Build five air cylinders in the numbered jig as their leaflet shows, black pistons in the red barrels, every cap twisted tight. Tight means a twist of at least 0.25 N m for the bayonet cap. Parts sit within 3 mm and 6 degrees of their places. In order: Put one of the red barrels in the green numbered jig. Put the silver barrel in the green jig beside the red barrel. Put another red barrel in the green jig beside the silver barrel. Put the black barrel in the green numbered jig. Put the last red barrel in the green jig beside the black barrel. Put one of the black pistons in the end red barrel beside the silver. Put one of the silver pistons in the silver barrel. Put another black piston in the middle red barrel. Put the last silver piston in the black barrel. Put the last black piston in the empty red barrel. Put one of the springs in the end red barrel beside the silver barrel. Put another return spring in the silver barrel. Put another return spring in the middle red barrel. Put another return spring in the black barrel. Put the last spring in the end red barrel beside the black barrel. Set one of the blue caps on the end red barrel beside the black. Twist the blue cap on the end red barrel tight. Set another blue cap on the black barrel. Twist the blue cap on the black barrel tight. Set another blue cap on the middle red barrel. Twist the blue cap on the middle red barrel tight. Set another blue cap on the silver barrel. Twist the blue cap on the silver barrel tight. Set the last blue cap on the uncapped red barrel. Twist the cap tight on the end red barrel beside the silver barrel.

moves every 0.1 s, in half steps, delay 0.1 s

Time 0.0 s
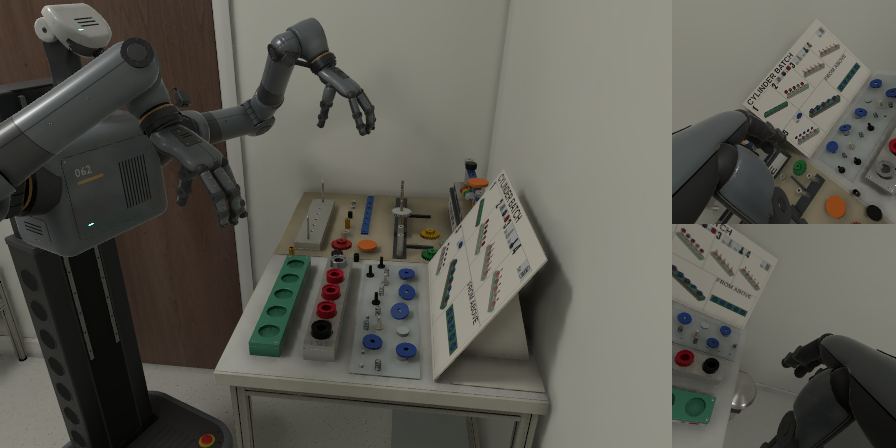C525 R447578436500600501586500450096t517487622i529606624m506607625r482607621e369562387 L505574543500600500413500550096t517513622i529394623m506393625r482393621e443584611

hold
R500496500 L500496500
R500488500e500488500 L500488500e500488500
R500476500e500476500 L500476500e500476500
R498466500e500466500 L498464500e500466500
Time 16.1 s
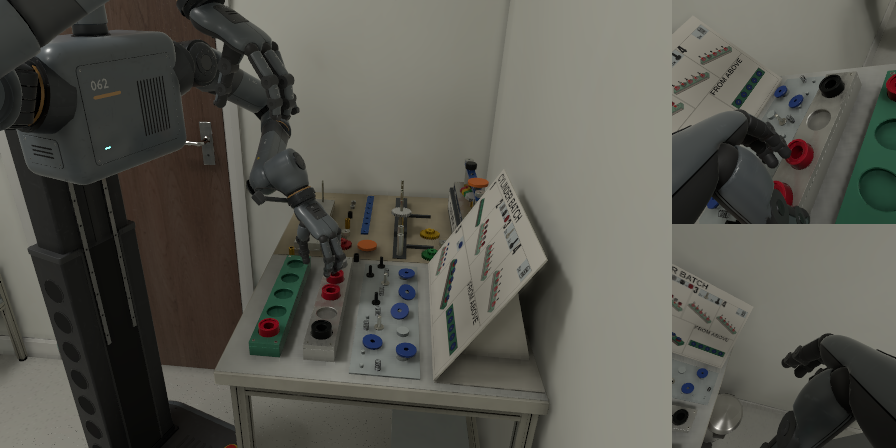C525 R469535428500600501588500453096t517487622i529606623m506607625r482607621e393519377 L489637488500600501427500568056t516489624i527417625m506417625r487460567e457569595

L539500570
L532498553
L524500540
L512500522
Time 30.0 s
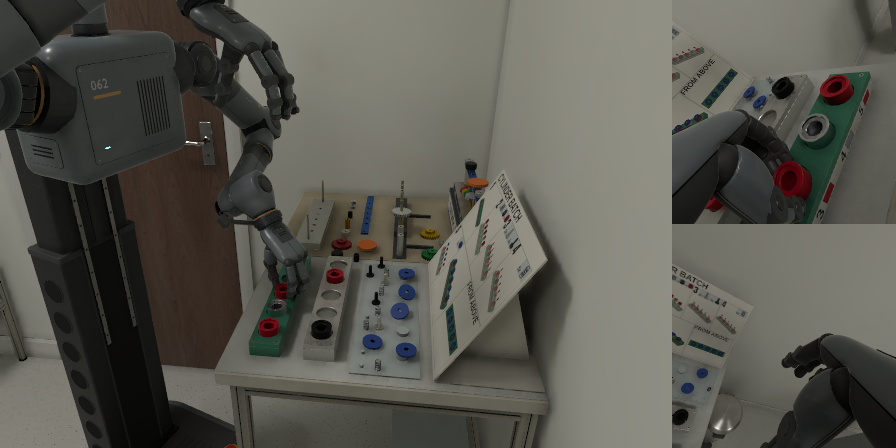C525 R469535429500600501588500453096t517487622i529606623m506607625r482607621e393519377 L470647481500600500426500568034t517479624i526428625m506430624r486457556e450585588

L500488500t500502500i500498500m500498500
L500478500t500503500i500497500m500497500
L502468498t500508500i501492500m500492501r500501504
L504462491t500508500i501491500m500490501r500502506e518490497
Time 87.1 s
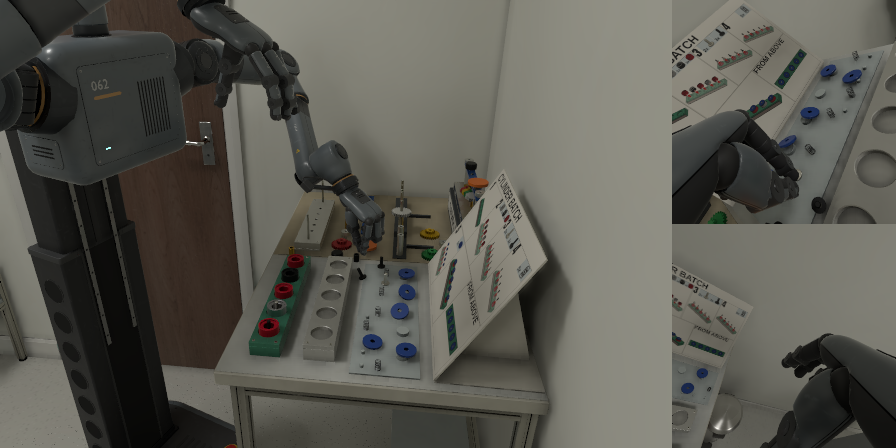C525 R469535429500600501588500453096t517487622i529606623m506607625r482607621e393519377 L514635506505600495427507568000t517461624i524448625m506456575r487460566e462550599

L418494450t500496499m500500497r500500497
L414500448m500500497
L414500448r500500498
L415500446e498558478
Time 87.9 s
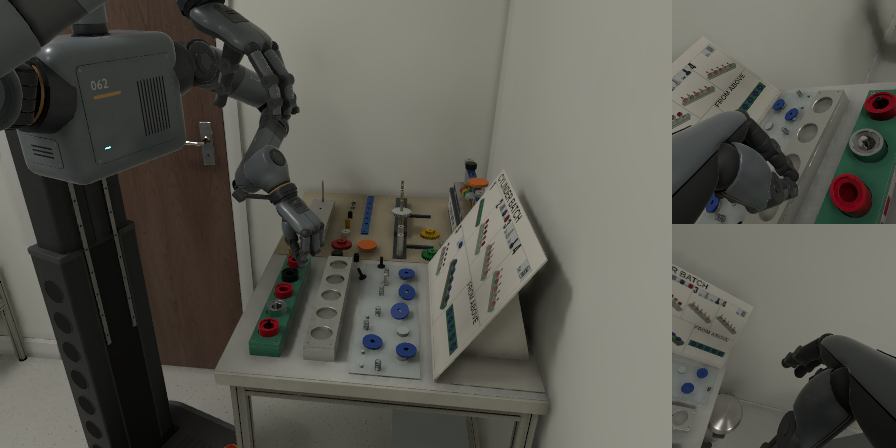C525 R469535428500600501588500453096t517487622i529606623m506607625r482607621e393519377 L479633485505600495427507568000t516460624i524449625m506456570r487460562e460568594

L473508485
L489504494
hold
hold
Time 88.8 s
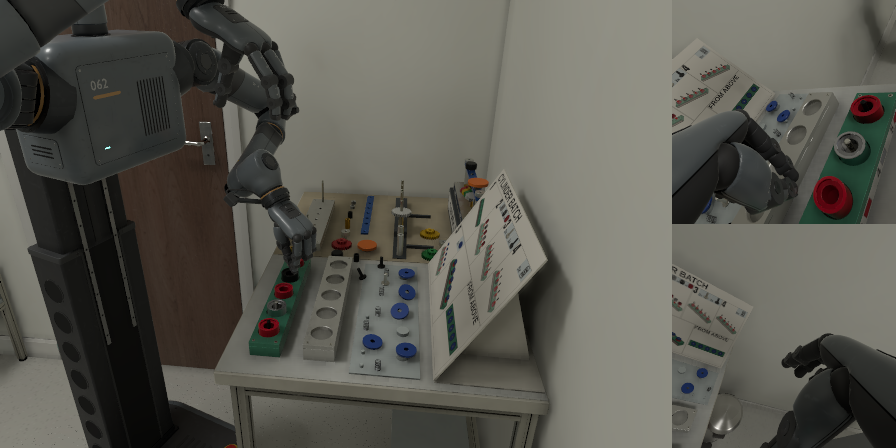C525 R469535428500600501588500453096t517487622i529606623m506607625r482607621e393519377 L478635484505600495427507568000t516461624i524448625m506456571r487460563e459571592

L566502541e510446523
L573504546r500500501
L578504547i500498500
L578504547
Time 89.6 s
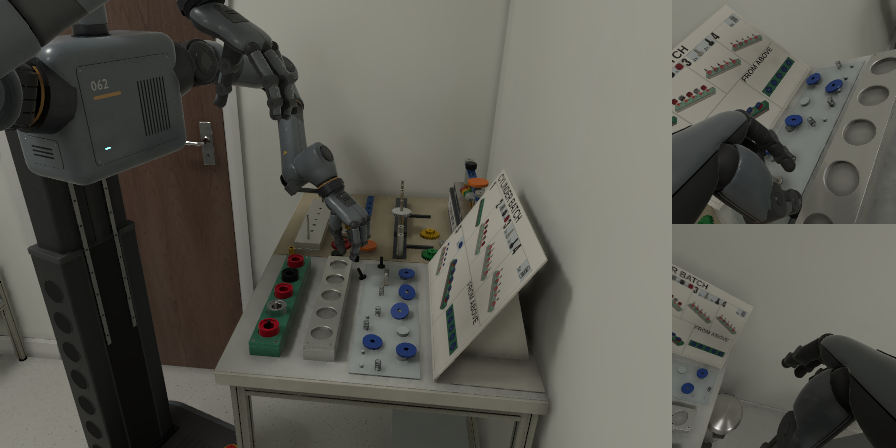C525 R469534429500600501588500453096t517487622i529606623m506607625r482607621e393519377 L508637503504600495427507568009t516472623i525436625m506456575r487460567e461552599

L536526522
L521528513
L507518505
L500506500
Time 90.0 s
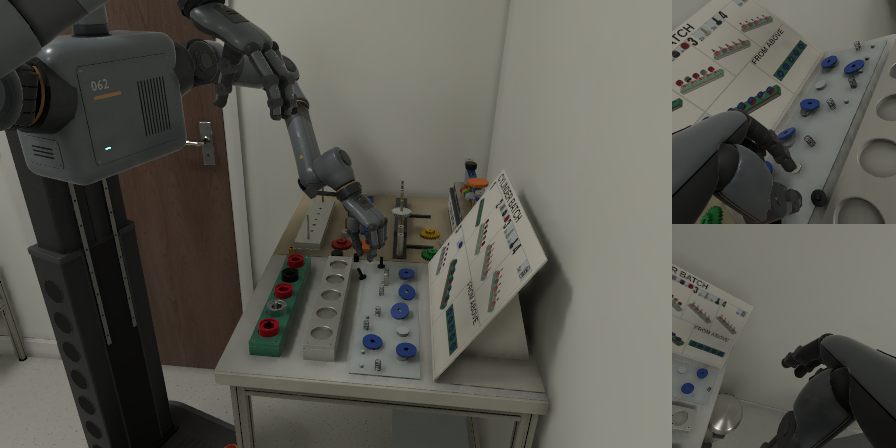C525 R469535429500600501588500453096t517487622i529606623m506607625r482607621e393519377 L517642509504600495427506568009t516472623i525436625m506456575r487460567e462553599

hold
hold
L501484504500496500500
L506470509500492500500
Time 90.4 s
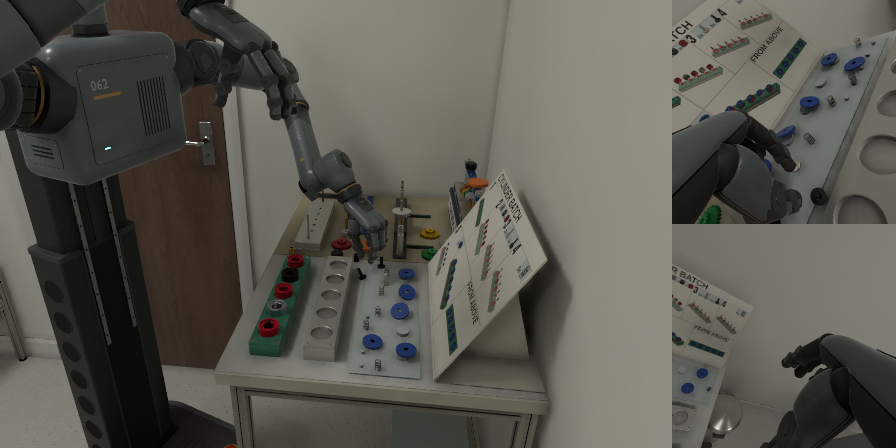C525 R469535429500600501588500453096t517487622i529606623m506607625r482607621e393519377 L517642509504600495426507567009t516472623i525436625m506456575r487460567e462554599

L521472525500486500500
L534482541500480500500e499472506
L539500548500478500500
L538514544500478500500
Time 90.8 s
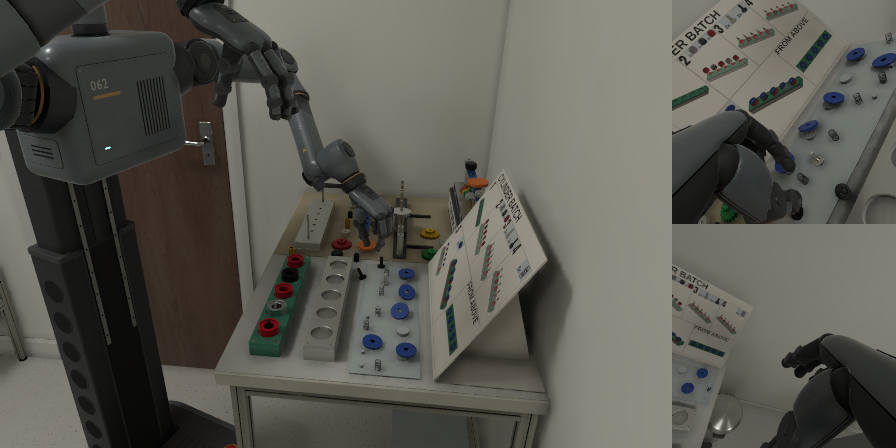C525 R469534428500600501588500453096t517487622i529606623m506607625r482607621e393519377 L523637515505600496419507558009t516472623i525436625m506456575r487460567e461549600

L526526532500480500500
L515528518500486498500
L505518507
L500506502502498500500
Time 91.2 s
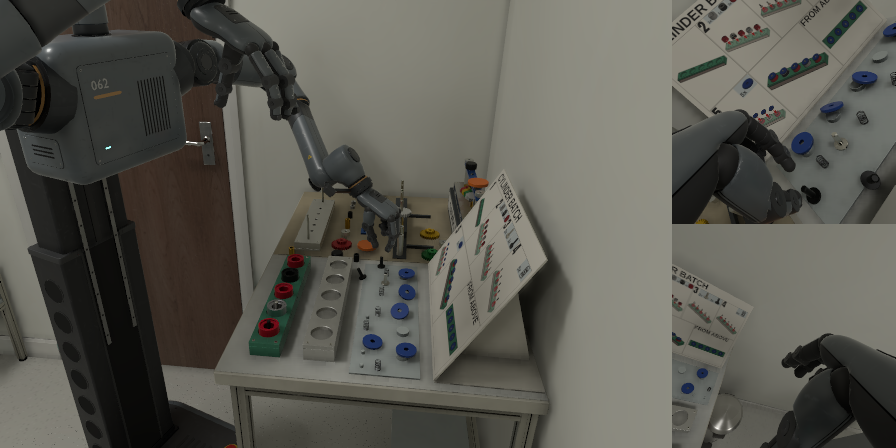C525 R469535429500600501588500453096t517487622i529606623m506607625r482607621e393519377 L528643521506600496412507547009t516472623i525436625m506456575r487460567e460552600

hold
hold
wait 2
L500498498
hold
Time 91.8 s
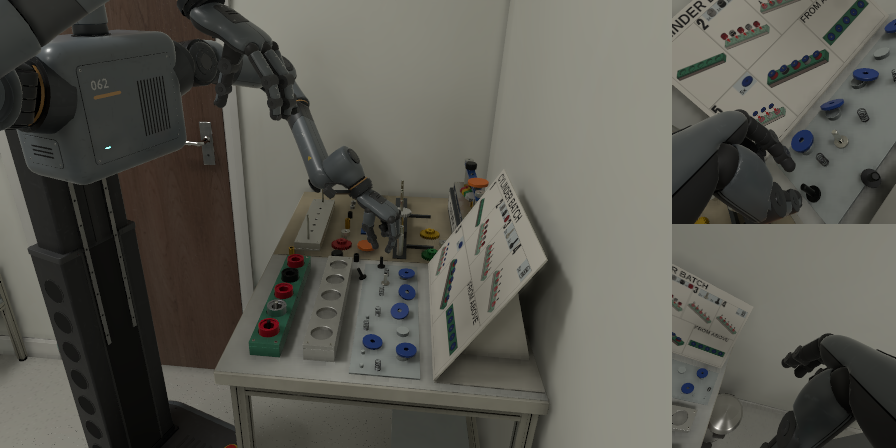C525 R469535429500600501588500453096t517487622i529606623m506607625r482607621e393519377 L528643522506600497412506547009t516472623i525436625m506456575r487460567e460553600

hold
hold
L502516500
L502530500
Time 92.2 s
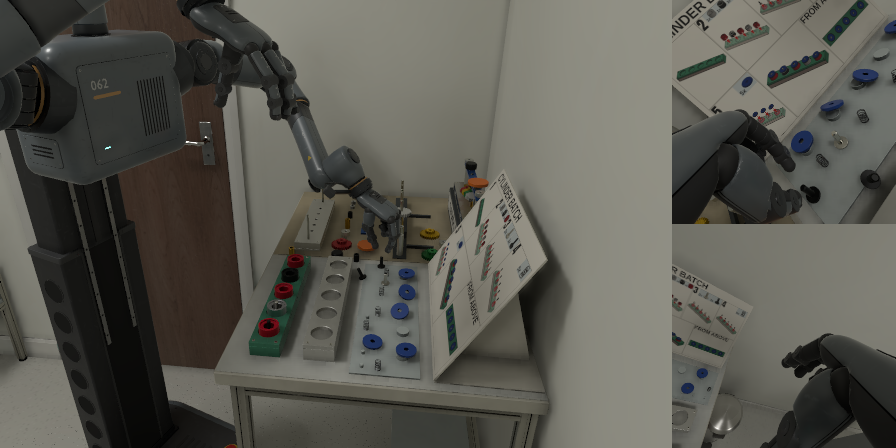C525 R469535428500600501588500453096t517487622i529606623m506607625r482607621e393519377 L528643521506600497412506547009t516472623i525436625m506456575r487460567e460553600

L500530500
L500522500
L500516500
L500512498
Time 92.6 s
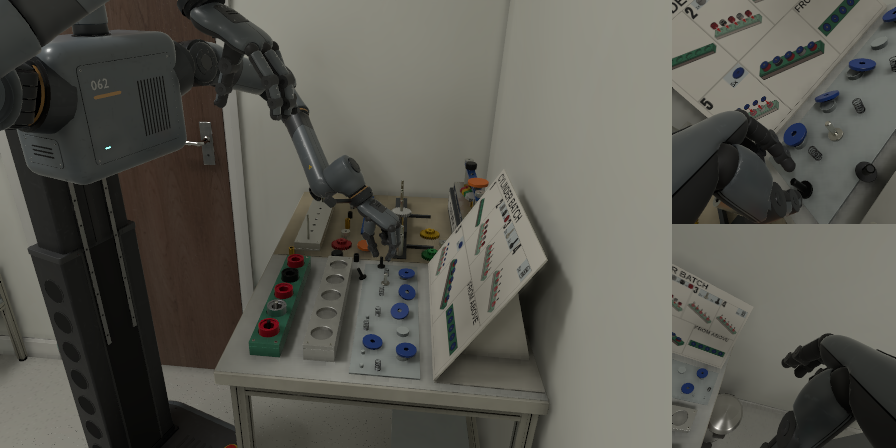C525 R469535429500600501588500453096t517487622i529606623m506607625r482607621e393519377 L528648521506600497412506547009t516472623i525436625m506456575r487460567e460558599

L500506500
L500502500
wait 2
Lt501497500i500503500
Lt500495500i499505500
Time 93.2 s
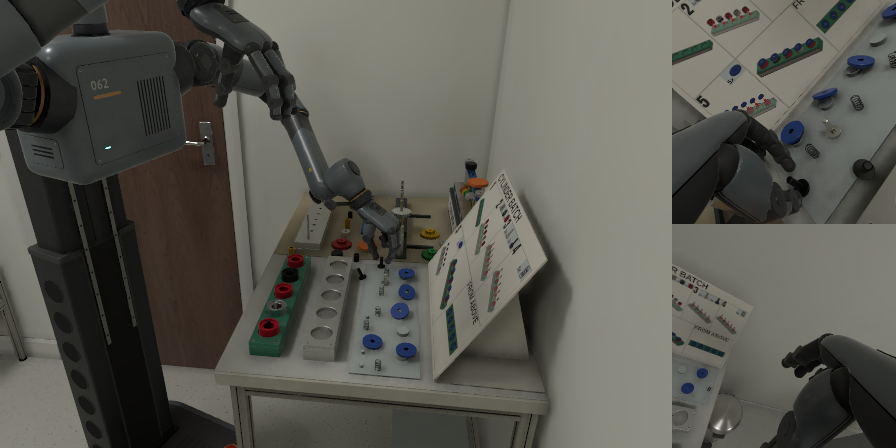C525 R469535429500600501588500453096t517487622i529606623m506607625r482607621e393519377 L528650521506600497412506547009t516472623i525436625m506456575r487460567e459559598

Lt500495500
Lt500496500i500505500
Lt500496500i499505500
Lt500496500i499506500
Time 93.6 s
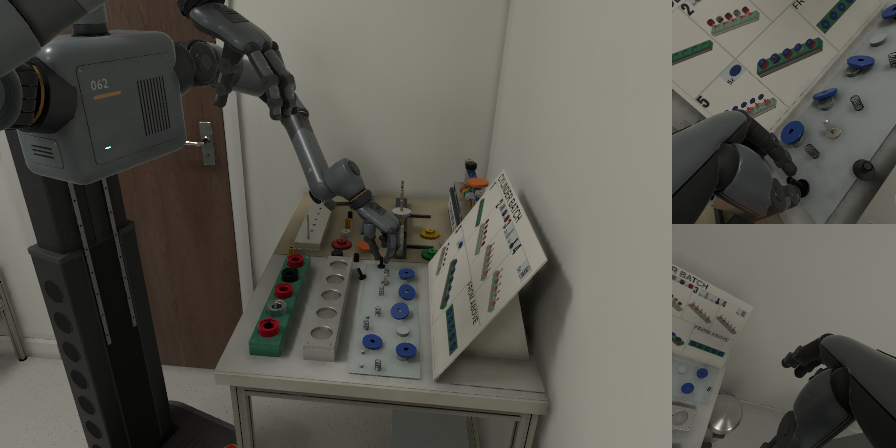C525 R469535429500600501588500453096t517487622i529606623m506607625r482607621e393519377 L528650521506600497412506547001t517467624i525441625m506456575r487460567e459559598

Lt500496500i499506500
Lt501498500i500503499
Lt501497499i500504498m500500498r500500498
Lm500500497r500500497
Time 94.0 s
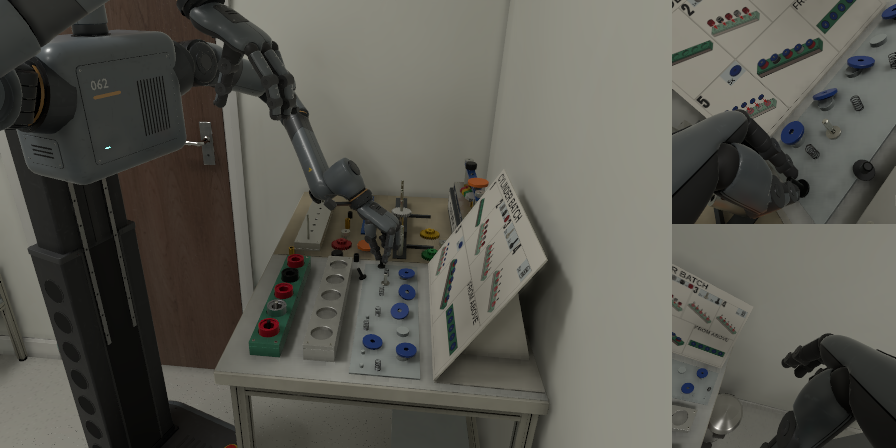C525 R469535429500600501588500453096t517487622i529606623m506607625r482607621e393519377 L528650521506600497412506547000t517465624i524445626m506456574r487460567e459559598

Lm500500497
Lm500500498r500500498
hold
L500498500
L498488500
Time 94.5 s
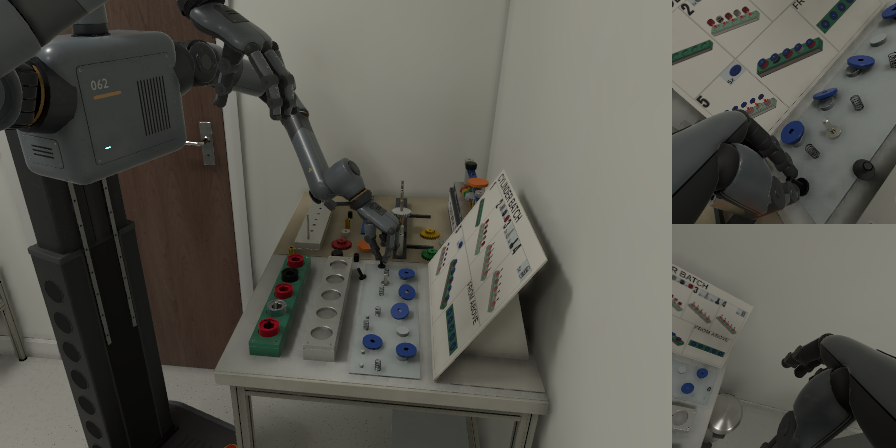C525 R469535429500600501588500453096t517487622i529606623m506607625r482607621e393519377 L528650521506600497412506547000t517464624i524445625m506456571r487460563e459559598

L498474500
L498458502
L496444499
L479438485
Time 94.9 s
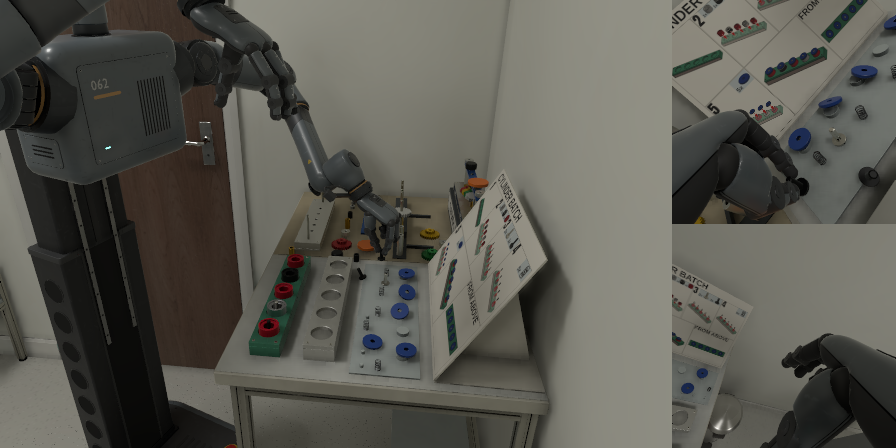C525 R469535429500600501588500453096t517487622i529606623m506607625r482607621e393519377 L528645521506600497412506547000t517464624i524445625m506456571r487460563e460555600

L458442471
L435464457
L419486443e498516498
L414498438e499534494
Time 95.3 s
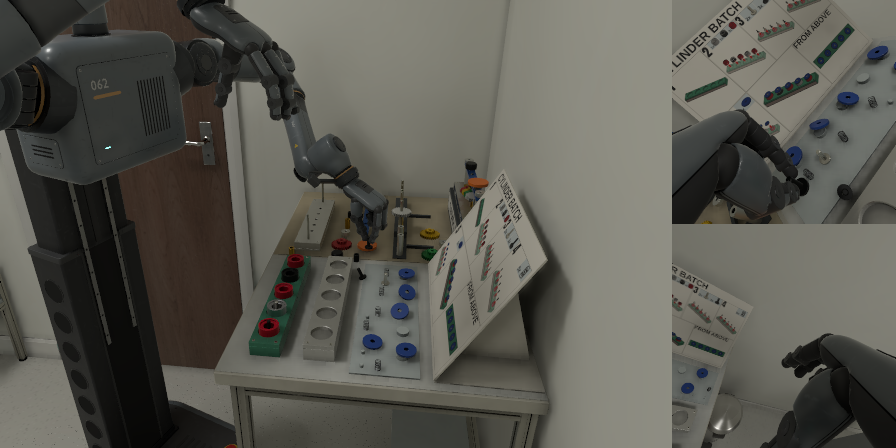C525 R469535429500600501588500453096t517487622i529606623m506607625r482607621e393519377 L519633515506600497412507547000t517464624i524445625m506456571r487460563e459548602

L414500438498500500500e498548488
L412502439e497556484
L412500439
L414500438
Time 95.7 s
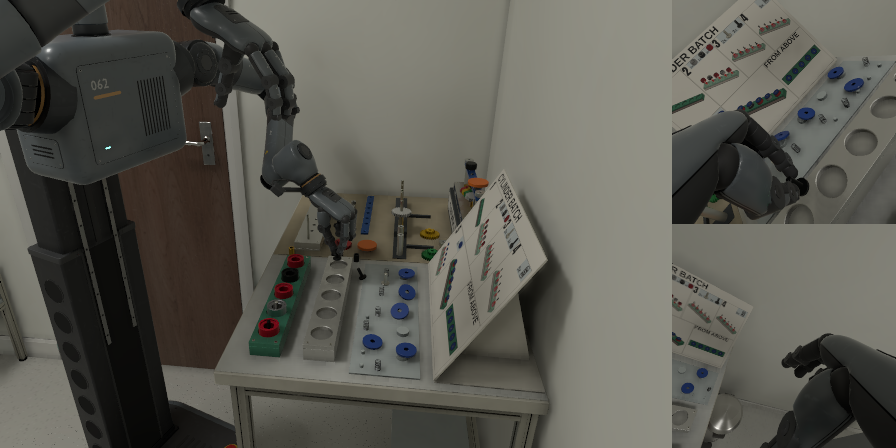C525 R469534429500600501588500453096t517487622i529606623m506607625r482607621e393519377 L498633500506600496412507546000t517464624i524445625m506456571r487460563e459558600

L414500440
L423500447
L435502453e497556460
L451506464
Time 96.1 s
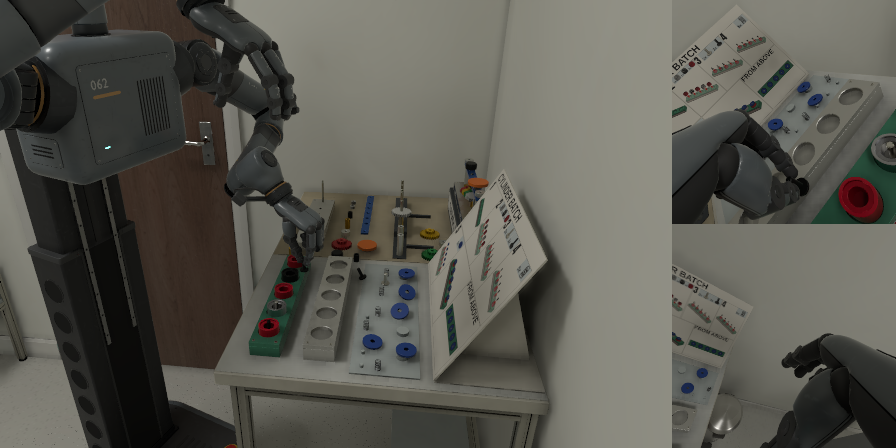C525 R469535428500600501588500453096t517487622i529606623m506607625r482607621e393519377 L482633489506600496412507546000t517464624i524445625m506456571r487460563e457574592

L465510476
L481506487
hold
L500500500
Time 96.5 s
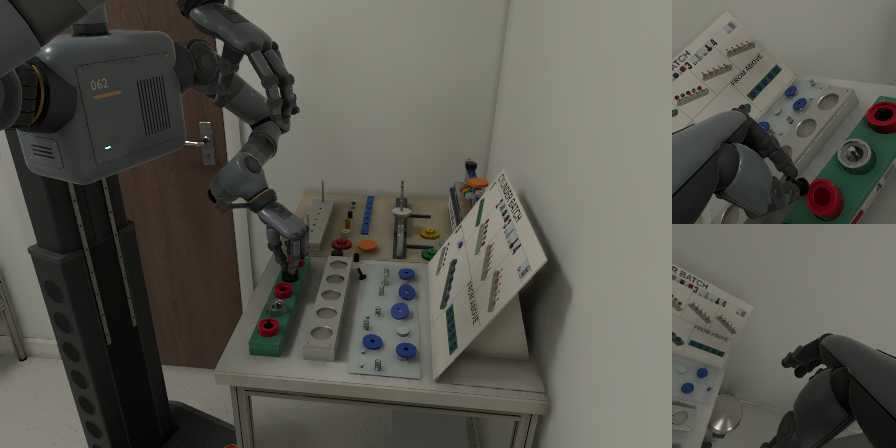C525 R469535428500600501588500453096t517487622i529606623m506607625r482607621e393519377 L474634483506600496412507546000t517464624i524445625m506456571r487460563e456581587

hold
L500500500
hold
L493506497
L482518493
L481522493
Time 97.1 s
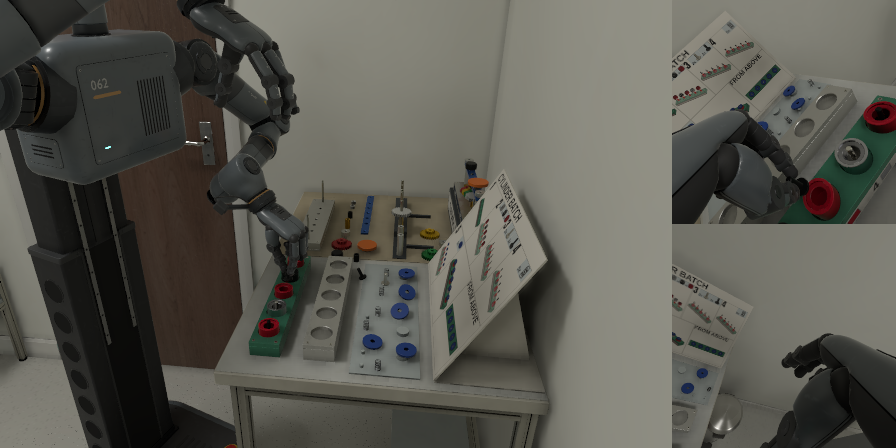C525 R469535429500600501588500453096t517487622i529606623m506607625r482607621e393519377 L473635483506600496412507547000t517464624i524445625m506456571r487460563e456581587

L489520496
L498516498
L500516500
L500514500
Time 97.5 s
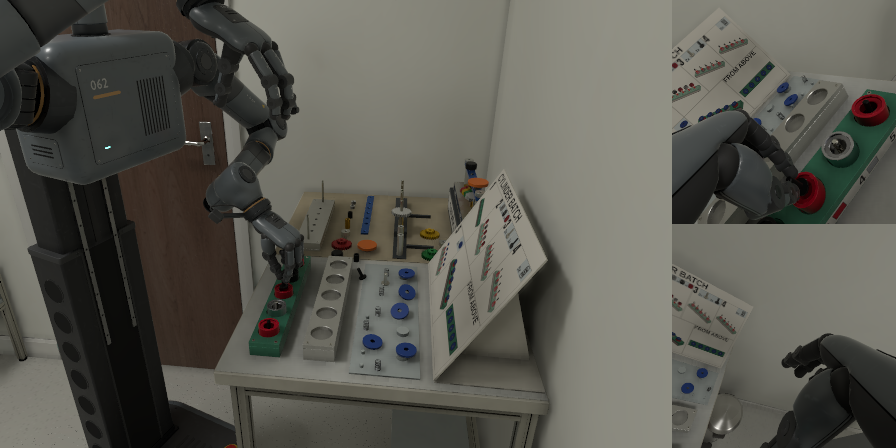C525 R469535428500600501588500453096t517487622i529606623m506607625r482607621e393519377 L471640482506600496412507547000t517464624i524445625m506456571r487460563e454584585

L500514500
L500510500
L498504500
hold
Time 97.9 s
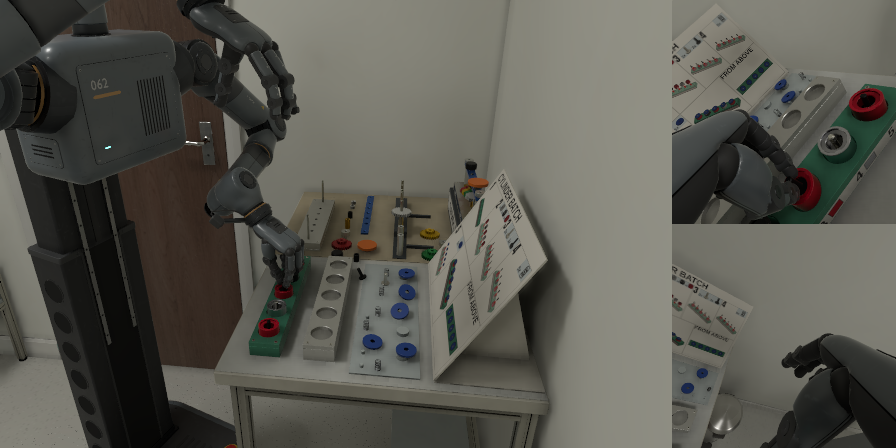C525 R469535429500600501588500453096t517487622i529606623m506607625r482607621e393519377 L471642482506600496412507547000t517464624i524445625m506456571r487460563e453585585

L500500500
hold
Lt500498499i500501499
L500498500t501500500i500500501
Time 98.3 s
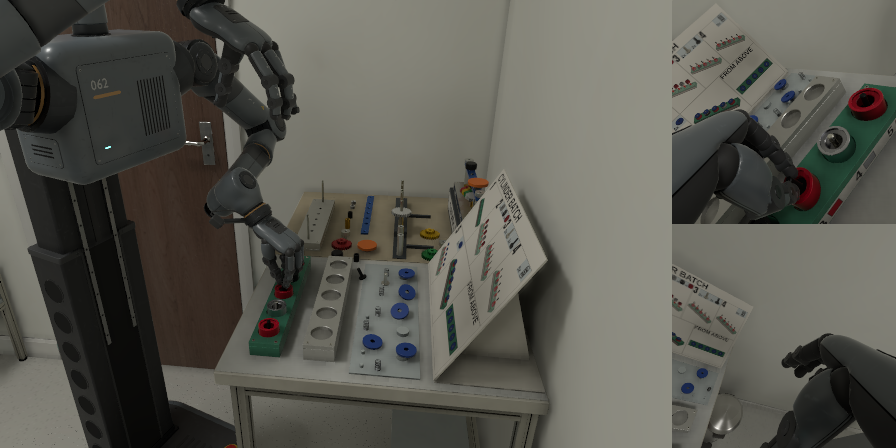C525 R469535429500600501588500453096t517487622i529606623m506607625r482607621e393519377 L470642482506600496412507547000t517464624i524445625m506456571r487460563e453585585

L500496500t500501500i500499500
L500496500t500502500i500499499
L500492500t500503500i500498499
L500484500t500503500i500497500e508494501
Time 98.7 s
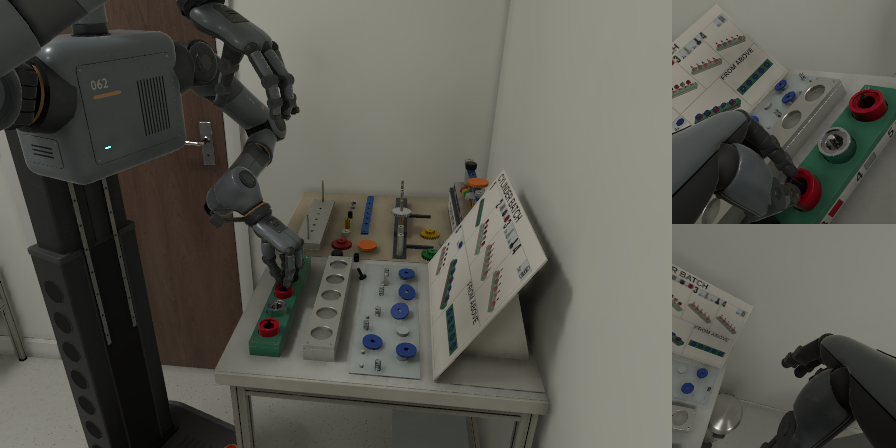C525 R469535429500600501588500453096t517487622i529606623m506607625r482607621e393519377 L470641482506600496412507547000t517466624i524444625m506456571r487460563e453585585

L509478503t500506500i501492500m500500502r500500501e513488504
L522478508t500504500m500500503r500500502e514482510
L542484517500502500500m500500503r500500503e515468518
L565492523500506500500i500499500e521452525
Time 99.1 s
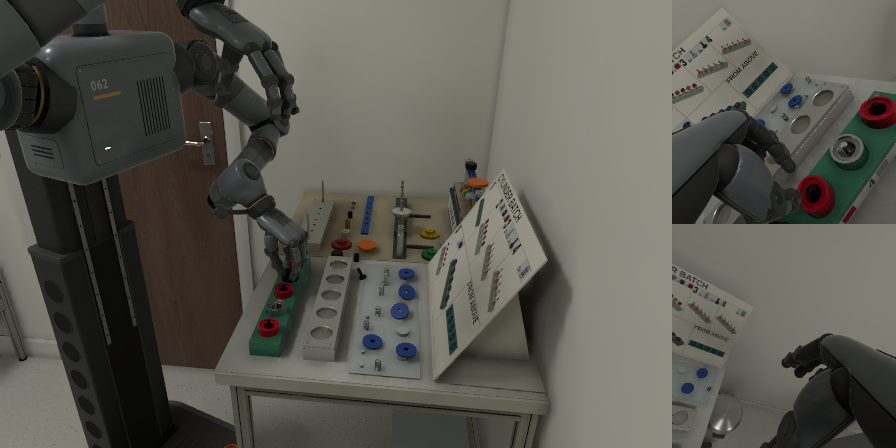C525 R469535428500600501588500453096t517487622i529606623m506607625r482607621e393519377 L474637483506600496412507547009t517471624i525436625m506456573r487460564e455582586

L582498528500510500500m500500501
L595500534500514500500r500500501
L602498537500514500500
L604498534500514500500
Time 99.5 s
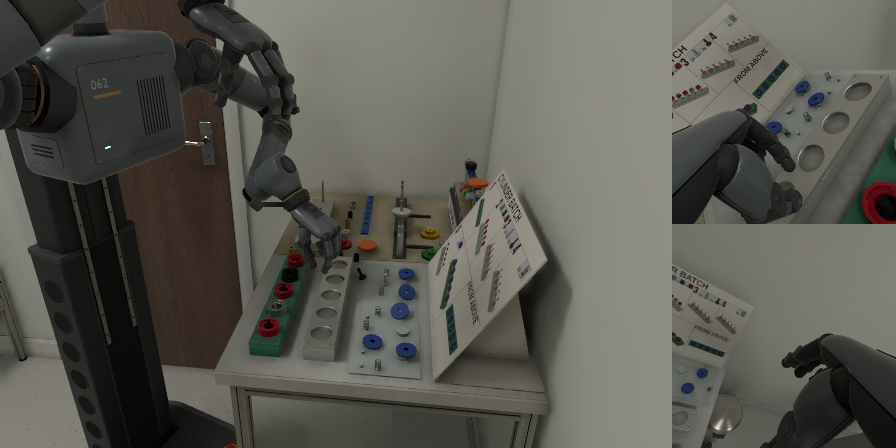C525 R469535429500600501588500453096t517487622i529606623m506607625r482607621e393518377 L493637490505600496416507554009t517472624i525436625m506456574r487460566e460570592

L604500534500514500500
L604500536500514500500e523450504
L597502533500512498500e522460498
L587506529500510498500
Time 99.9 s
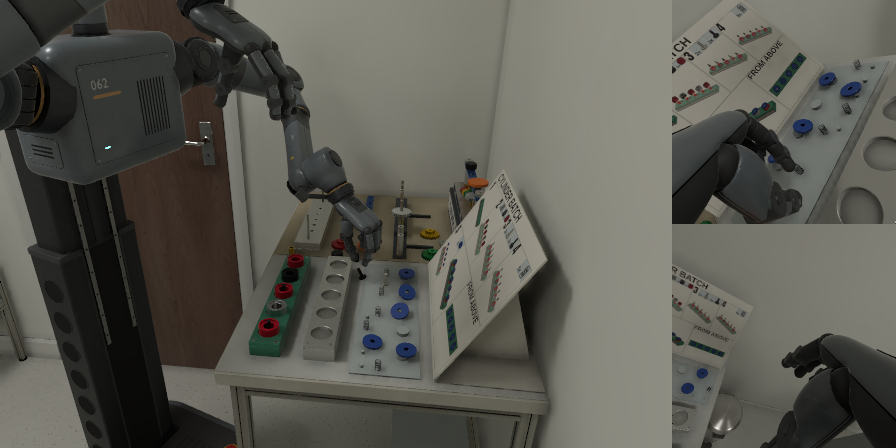C525 R469535428500600501588500453096t517487622i529606623m506607625r482607621e393519377 L516637497505600496422506563009t517472624i525436625m506456574r487460567e465559594

L563518523500508500500
L539528515500506500500
L518528507500504500500
L506514501
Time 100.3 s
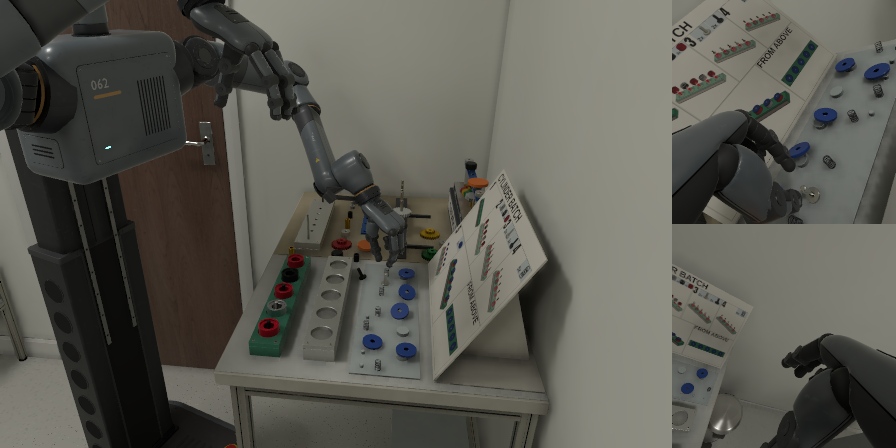C525 R469535429500600501588500453096t517487622i529606623m506607625r482607621e393518377 L528642502504600495426506567009t517472624i525436625m506456574r487460567e468556592

hold
hold
hold
L500516500
L502530500
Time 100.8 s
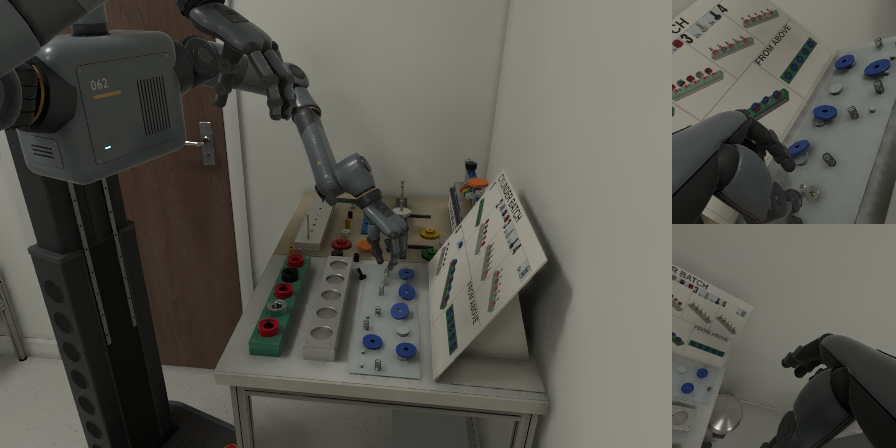C525 R469535429500600501588500453096t517487622i529606623m506607625r482607621e393519377 L528643501504600495427506568009t517472624i525436625m506456574r487460567e469557591

L502530500
L502522500
L500516498498502498500
L500512500
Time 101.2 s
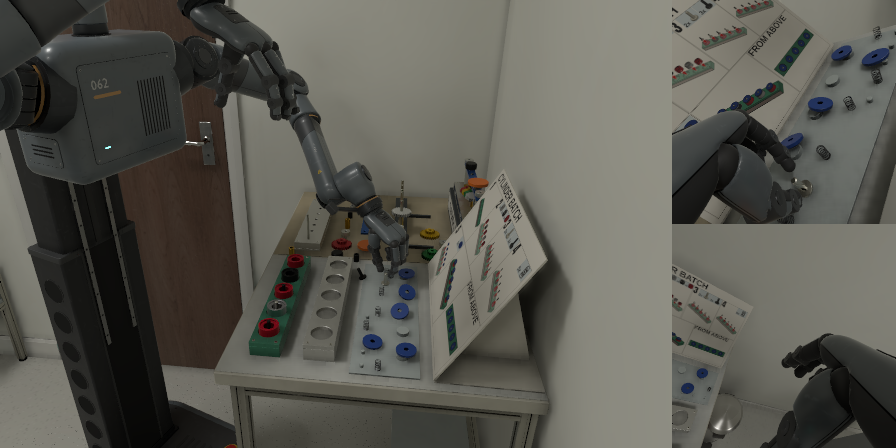C525 R469535429500600501588500453096t517487622i529606623m506607625r482607621e393519377 L529649501504600495427506568009t517472624i525436625m506456574r487460567e468562590

L500506500500500500500
hold
hold
hold
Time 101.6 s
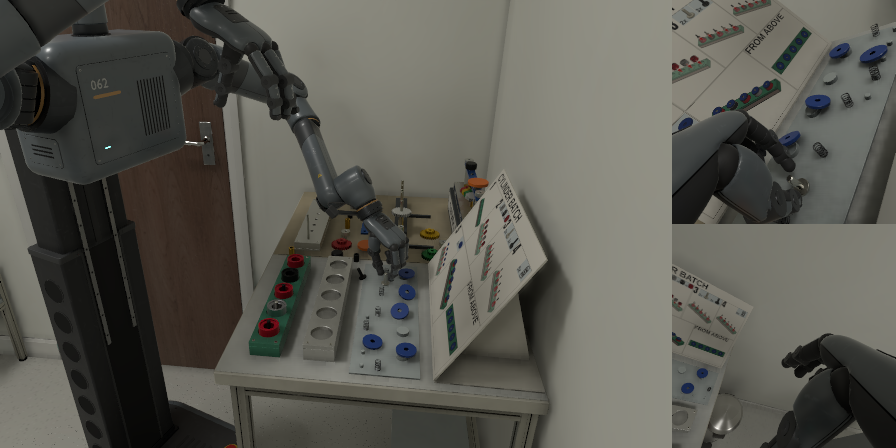C525 R469535429500600501588500453096t517487622i529606623m506607625r482607621e393519377 L529650501505600495427507568009t517472624i525436625m506456574r487460567e468563589

Lt500495500i499505500
hold
Lt500495500i499505500
Lt500495500i499505500
Lt500495500i499505500
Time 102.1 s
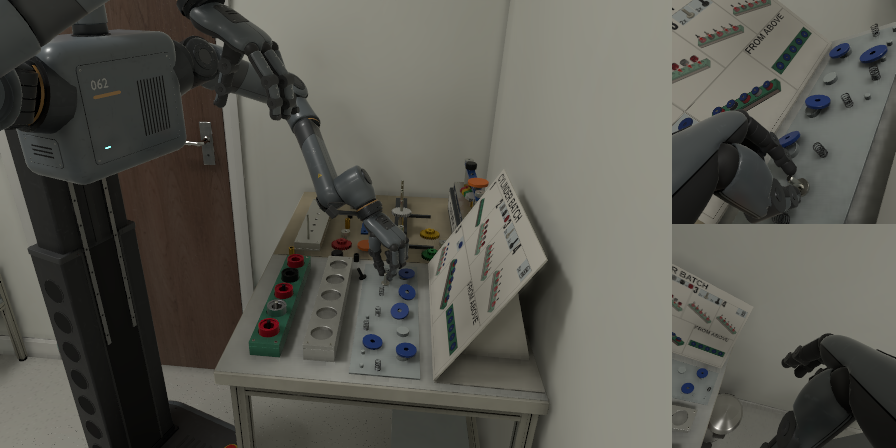C525 R469535429500600501588500453096t517487622i529606623m506607625r482607621e393519377 L529650501505600495427507568002t517467624i525441625m506456574r487460567e468563589

Lt500495500i499506500
Lt501499499i500502499
Lt501497499i500504498m500500499r500500498
L500494500m500500497r500500497
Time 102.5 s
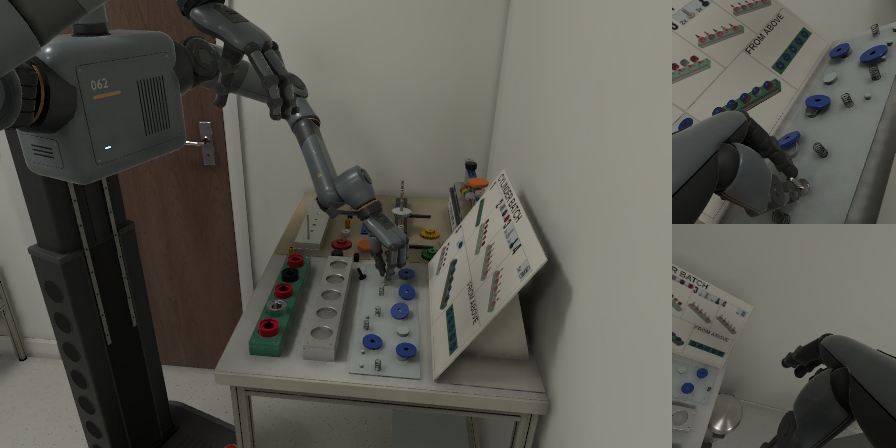C525 R469535429500600501588500453096t517487622i529606623m506607625r482607621e393519377 L529650501505600495427507568000t516464624i524444626m506456574r487460567e468563589

L498482500t501494499i500505499
L498466500m500500497r500500498
L498452500
L487440498
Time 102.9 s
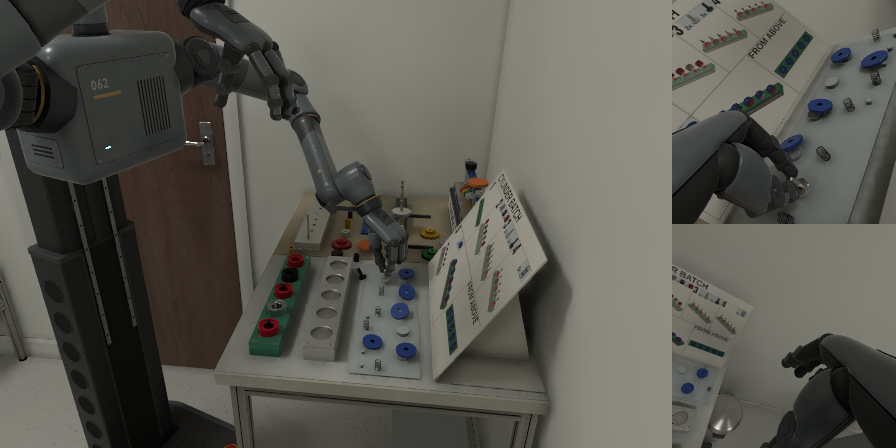C525 R469535429500600501588500453096t517487622i529606623m506607625r482607621e393519377 L529646501505600495427507568000t516463624i524444626m506456571r487460564e468560590

L467436498
L439452499
L414478497e478478526
L399494494
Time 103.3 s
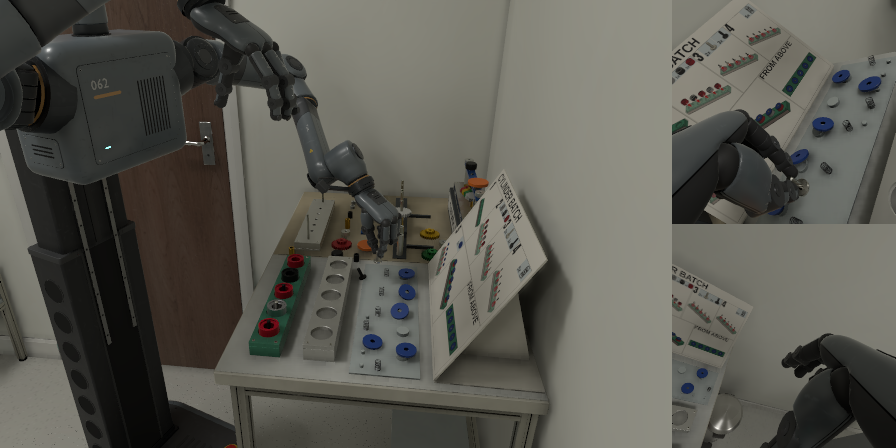C525 R469535428500600501588501453096t517487622i529606623m506607625r482607621e393519377 L522634501505600495427507568000t516463624i524444626m506456570r487460563e466552595

L395500494
L395502494
L397502494
L403502493
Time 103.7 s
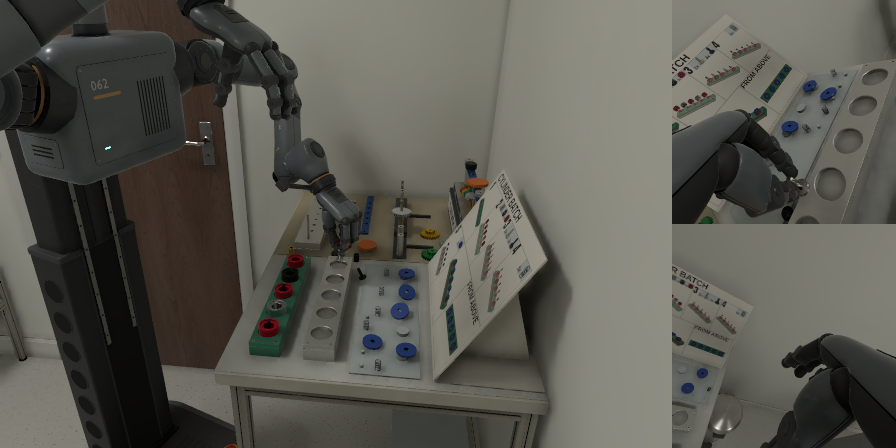C525 R469534429500600501588500453096t517487622i529606623m506607625r482607621e393519377 L502633500505600495427507568000t516463624i524444626m506456570r487460563e460552600

L416500495
L430504496
L449508497e486518502
L469508497e495512497
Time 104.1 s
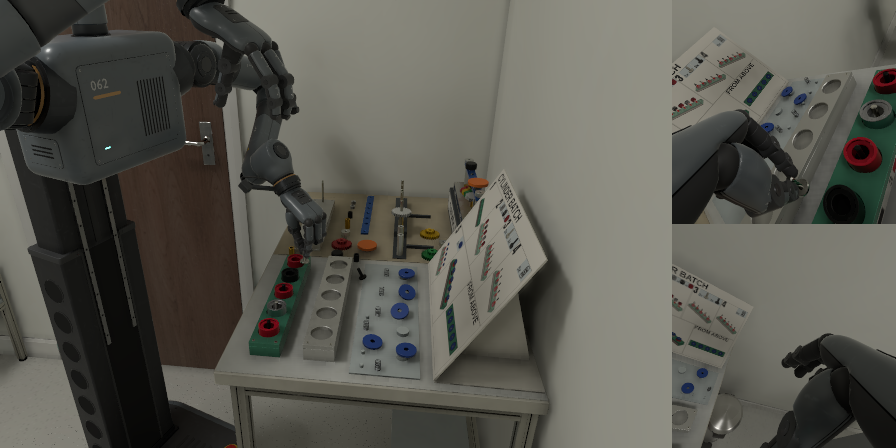C525 R469534429500600501588500453096t517487622i529606623m506607625r482607621e393519377 L482633499505600495427507568000t516463624i524444626m506456570r487460563e455556603

L486506499
hold
hold
hold
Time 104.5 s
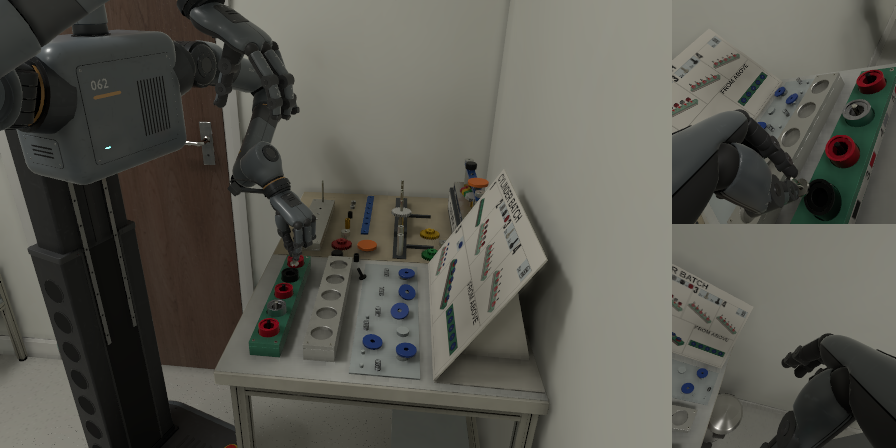C525 R469535429500600501588500453096t517487622i529606623m506607625r482607621e393519377 L476635498505600495427507568000t516463624i524444626m506456570r487460563e454558603

hold
L489510498
L479520498
L484522499
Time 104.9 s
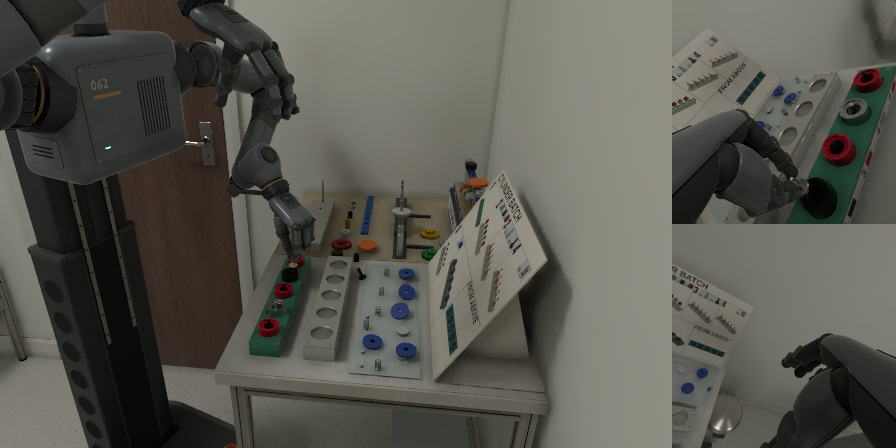C525 R469535429500600501588500453096t517487622i529606623m506607625r482607621e393519377 L474636498504600495427507568000t516463624i524444626m506456570r487460563e453559603

L494518499
L498516500
L500514500
L500514500
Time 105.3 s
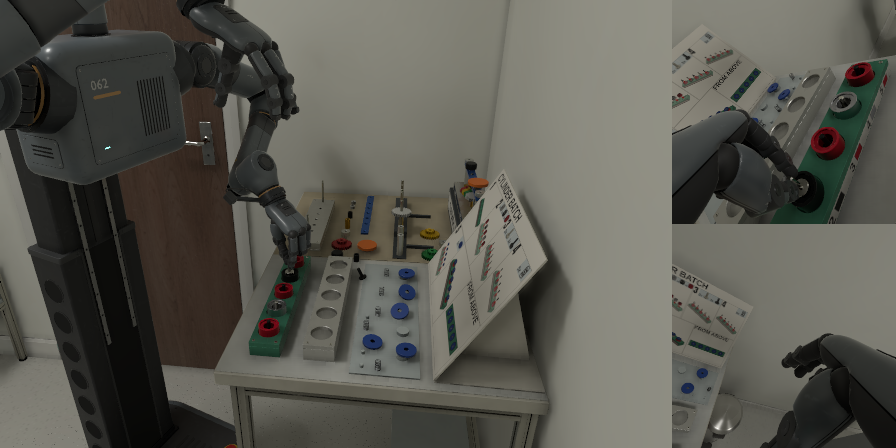C525 R469534429500600501588500453096t517487622i529606623m506607625r482607621e393519377 L473640498505600495427507568000t516463624i524444626m506456570r487460563e452562602

L500514500
hold
hold
hold
